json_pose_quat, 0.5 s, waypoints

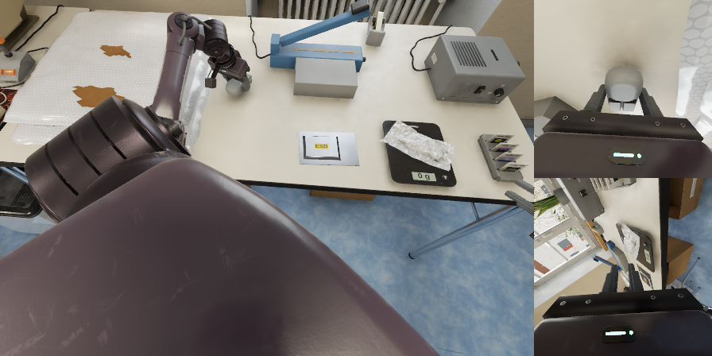R 655 -100 875, 36 85 -38, -51 -16 -85, 18. L 465 640 777, 35 14 -93, -35 94 1, 59. Camera 98 53 1355, 31 38 -87, 77 -64 0
{"right": {"position": [0.655, -0.100, 0.875], "rotation": [0.557, -0.762, 0.330, 0.006], "gripper": 0.018}, "left": {"position": [0.465, 0.640, 0.777], "rotation": [0.187, -0.175, 0.966, 0.038], "gripper": 0.059}}

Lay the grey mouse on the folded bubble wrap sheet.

{"left": {"position": [0.481, 0.607, 0.832], "rotation": [0.189, -0.120, 0.974, 0.027], "gripper": 0.045}}
